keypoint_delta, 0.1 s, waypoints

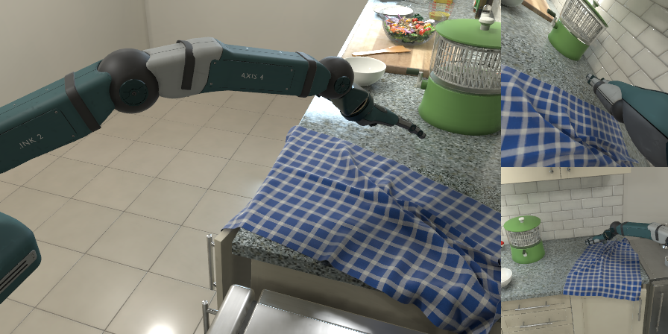R 272 514 844, 10 99 4, 94 -11 33, 29, tips 55 104 75, 26 143 97, 5 153 102. Camera 1523, 0 55 84, 100 -1 0

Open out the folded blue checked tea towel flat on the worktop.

R507530461513500505506497498t500500500i500499501m500500500
